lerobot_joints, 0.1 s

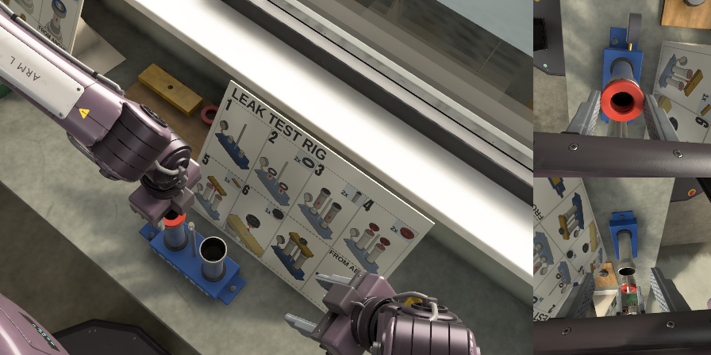R joints -6 105 21 114 -73 50 42, 398 -282 266, 1 59 -81, -100 2 0, 64. L joints 124 12 -109 108 -68 28 96, 396 -7 177, 0 0 -100, 100 0 0, 49. Torso joints 697. Base. Camera 196 -275 970, 40 21 -89, 61 -79 10
{"right_j1.pos": -6.1, "right_j2.pos": 104.8, "right_j3.pos": 21.3, "right_j4.pos": 113.7, "right_j5.pos": -73.2, "right_j6.pos": 49.7, "right_j7.pos": 41.5, "right_grip.pos": 58, "left_j1.pos": 123.9, "left_j2.pos": 11.9, "left_j3.pos": -109.3, "left_j4.pos": 108.5, "left_j5.pos": -68.3, "left_j6.pos": 27.8, "left_j7.pos": 96.2, "left_grip.pos": 44, "t1.pos": 696.9, "forward.pos": 0.0, "left.pos": 0.0, "turn_left.pos": 0.0}

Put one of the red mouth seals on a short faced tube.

{"right_j1.pos": -6.1, "right_j2.pos": 104.8, "right_j3.pos": 21.3, "right_j4.pos": 113.7, "right_j5.pos": -73.2, "right_j6.pos": 49.7, "right_j7.pos": 41.5, "right_grip.pos": 58, "left_j1.pos": 123.6, "left_j2.pos": 11.9, "left_j3.pos": -109.4, "left_j4.pos": 108.7, "left_j5.pos": -68.1, "left_j6.pos": 27.3, "left_j7.pos": 96.5, "left_grip.pos": 35, "t1.pos": 696.9, "forward.pos": 0.0, "left.pos": -0.1, "turn_left.pos": 0.0}
